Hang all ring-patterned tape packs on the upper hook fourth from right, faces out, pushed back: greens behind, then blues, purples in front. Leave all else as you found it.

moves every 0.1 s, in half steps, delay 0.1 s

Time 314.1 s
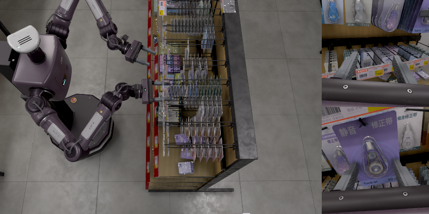C568 R519804393599508506505512401064e411827327 L498824448592503460460500408064e404781538

R497482500496502482500
R496476502498502476500
R494474501497502473500e487492488
R494474501496504472500
R493474500496504472500
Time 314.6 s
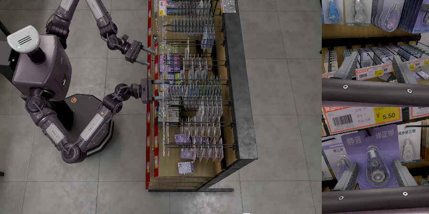C568 R519799393599488504505508400064e408826324 L497824448592503460460500408064e404781538

R494476501496502472500
R494474501496502472500
R492472501497504470500
R490472500497504470500
R493474500496502472500
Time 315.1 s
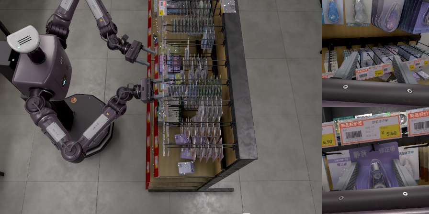C568 R517792393593463502503503400064e409825325 L498824448592503460460500408064e404781538

R498474499496502472500e523492519
R516480499497502480500
R536486499500502490500
R544494501
R536498502
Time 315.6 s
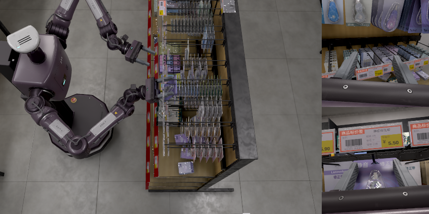C568 R524788393586450501502500400064e415824331 L497824448592503460460500408064e404781538

R502510501
R463522500
R439532495499498504500e474506468
R430536493500496507500e465504464
R426540492499494512500e455506457
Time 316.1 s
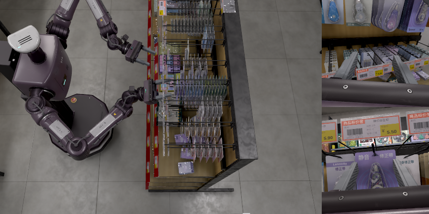C568 R515795392588452503503500400064e410826326 L497824448592503460460500408064e404781538

R426546492498492516500e446506452
R429550492498492519500e442506454
R432548492500490517500e439506457
R443536493499492514500
R458524496497494510500
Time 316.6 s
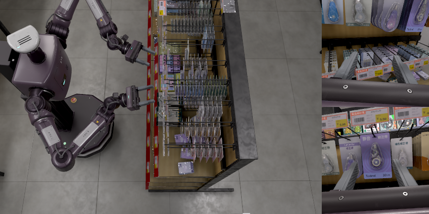C568 R496808390594468511511500401064e394827314 L497824448592503460460500408064e404781538

R478510499
hold
hold
hold
R496498502
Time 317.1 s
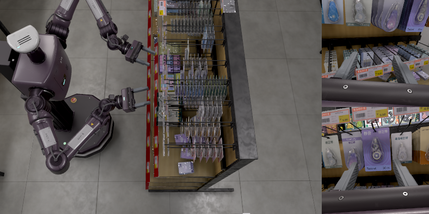C568 R495809390594469512512500401064e391827313 L498824448592503460460500408064e404781538

hold
R497500500502500501500
hold
R497498500
hold
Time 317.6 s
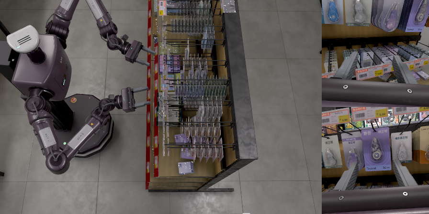C568 R495809390594469512512500401064e391827313 L498824448592503460460500408064e404781538

hold
hold
hold
hold
hold
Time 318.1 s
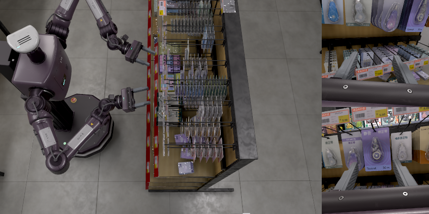C568 R495809390594469512512500401064e391827313 L497824448592503460460500408064e404781538

hold
hold
hold
hold
hold
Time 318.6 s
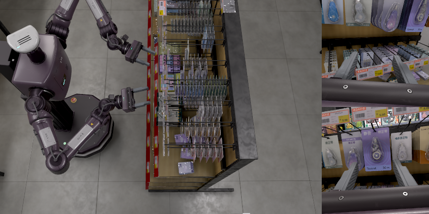C568 R495809390594469512512500401064e391827313 L498824448592503460460500408064e404781538

done
